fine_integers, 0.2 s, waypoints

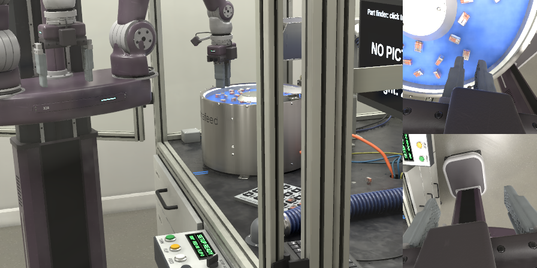R 336 -93 402, 0 0 -100, 0 -100 0, 94. L 14 501 266, 1 0 -100, 44 -90 0, 19. Base. Camera 1789 -535 673, -85 46 -27, 48 88 -4
33571,-9324,40241,-31416,-2,19,9400,1448,50106,26569,30594,7060,189,1891,0,0,0

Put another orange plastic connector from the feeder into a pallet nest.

33572,-9285,40245,-31418,-2,10,9400,625,50198,24234,30686,6926,-46,1891,0,6,-4
